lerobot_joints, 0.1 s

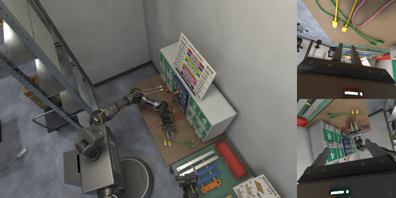R joints 79 56 -81 109 -40 16 70, 541 -171 319, 18 80 -57, -98 22 0, 110. L joints 60 36 -79 80 -52 12 36, 543 138 95, -1 -67 -74, 100 -2 0, 25. Torso joints 844. Base. Camera 378 -339 1643, 5 50 -86, 96 -26 -10
{"right_j1.pos": 78.6, "right_j2.pos": 55.5, "right_j3.pos": -81.5, "right_j4.pos": 108.8, "right_j5.pos": -40.3, "right_j6.pos": 15.9, "right_j7.pos": 70.3, "right_grip.pos": 100, "left_j1.pos": 59.9, "left_j2.pos": 35.7, "left_j3.pos": -79.2, "left_j4.pos": 80.0, "left_j5.pos": -52.4, "left_j6.pos": 11.9, "left_j7.pos": 36.1, "left_grip.pos": 22, "t1.pos": 843.7, "forward.pos": 0.0, "left.pos": 0.0, "turn_left.pos": 0.0}

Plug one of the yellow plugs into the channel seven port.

{"right_j1.pos": 78.6, "right_j2.pos": 55.5, "right_j3.pos": -81.5, "right_j4.pos": 108.8, "right_j5.pos": -40.3, "right_j6.pos": 15.8, "right_j7.pos": 70.3, "right_grip.pos": 100, "left_j1.pos": 60.6, "left_j2.pos": 31.9, "left_j3.pos": -82.8, "left_j4.pos": 73.3, "left_j5.pos": -53.9, "left_j6.pos": 16.4, "left_j7.pos": 28.4, "left_grip.pos": 22, "t1.pos": 843.7, "forward.pos": 0.1, "left.pos": 0.0, "turn_left.pos": 0.0}
